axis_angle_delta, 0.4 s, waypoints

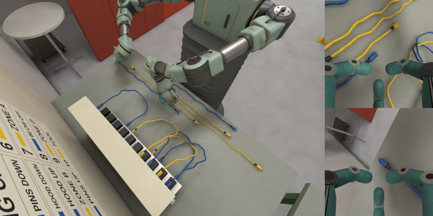R 420 -471 73, -6 -67 -74, 6 74 -67, 25, tips 0 -20 133, 17 11 132, -18 10 133. L 418 37 72, 1 67 -74, 2 74 67, 25, tips 0 21 133, 18 -11 133, -17 -10 132. Base. Camera 762 331 839, -31 -36 -88, -71 70 -3

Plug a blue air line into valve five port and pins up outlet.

right position: 0.0 -0.1 -0.1; rotation: 0.05 -0.01 -1.00 1.4; gripper: 2.5; thumb: 0.0 0.0 0.0; index: 0.0 0.0 0.0; middle: 0.0 0.0 0.0
left position: -0.1 0.0 0.0; rotation: 0.00 -0.01 1.00 1.0; gripper: 2.5; thumb: 0.0 0.0 0.0; index: 0.0 0.0 0.0; middle: 0.0 0.0 0.0
base: 0.0 0.0 0.0
